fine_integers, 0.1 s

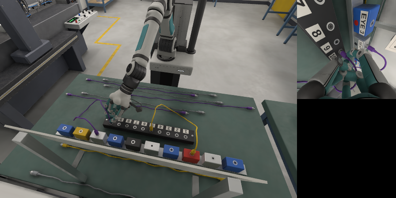R 726 -171 66, 56 -39 -73, 16 -81 56, 25, tips 0 23 110, 14 -5 146, -16 -18 82, -8 11 146, -23 -8 146. Base. Camera 1047 88 619, -65 -15 -75, -22 97 0
72619,-17107,6637,24772,4448,7094,2475,0,2296,10966,1352,-460,14639,-1576,-1801,8192,-845,1146,14635,-2304,-758,14646,0,0,0

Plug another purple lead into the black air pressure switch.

72072,-16723,6977,24767,4446,7100,2564,0,2777,10017,1340,-443,14639,-1264,-1673,9316,-837,1123,14658,-2304,-758,14646,-1,1,0
